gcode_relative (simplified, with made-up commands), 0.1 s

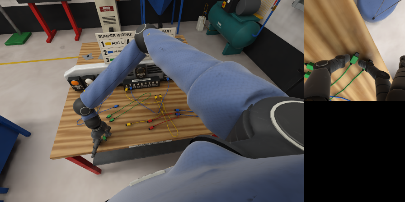R 584 56 883, 5 2 -100, -55 84 -1, 75, tips 0 -24 177, 15 126 155, -15 22 178. Base. Head -30 53. Camera 123 -41 1755, 52 -31 -80, -51 -86 0

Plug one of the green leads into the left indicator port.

G91 G1 X0.0 Y0.0 Z0.0 A0.0 B0.0 C0.0 S74.4
M100 (thumb) 0.0 1.0 -0.1
M100 (middle) 0.0 -3.8 0.0
